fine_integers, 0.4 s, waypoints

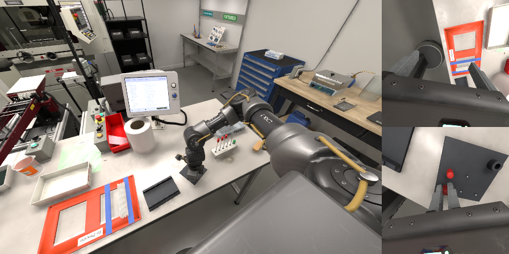R 418 -239 23, 0 1 -100, 73 -69 0, 11. L 421 402 348, 1 -1 -100, 87 -50 1, 110. Base. Camera 121 -42 725, 62 -37 -69, -51 -86 0
41838,-23947,2285,-28819,-12373,-34,1093,42070,40202,34809,27109,15685,10,11000,0,0,0

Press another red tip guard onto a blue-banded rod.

41924,-24216,5667,-28819,-12381,-34,0,42072,40187,34814,27109,15685,10,11000,-14,-10,0
